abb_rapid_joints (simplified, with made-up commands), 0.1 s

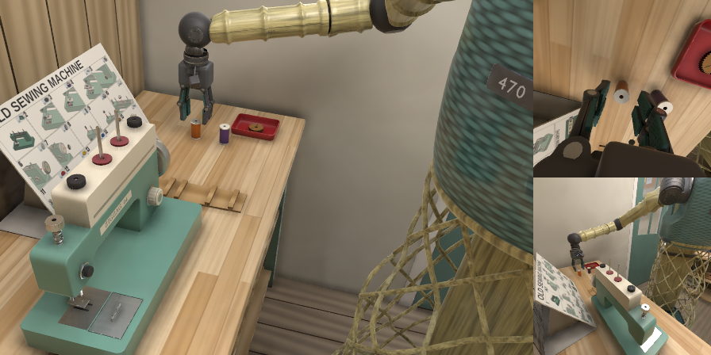R joints 128 134 46 100 62 81 -72, 239 -824 78, 0 0 -100, -77 64 0, 50. Torso joints 845. Base. Camera 634 264 694, -41 -70 -58, -89 45 9
MoveAbsJ [128.0,134.3,46.1,99.8,61.8,81.1,-72.3], v10, fine, tool0;
g_MoveTo 49.6;
Set_torso [845.4];
Set_base [0.0,0.0,0.0];

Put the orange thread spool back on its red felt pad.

MoveAbsJ [128.6,134.2,44.8,98.4,61.6,79.9,-72.7], v80, fine, tool0;
g_MoveTo 52.6;
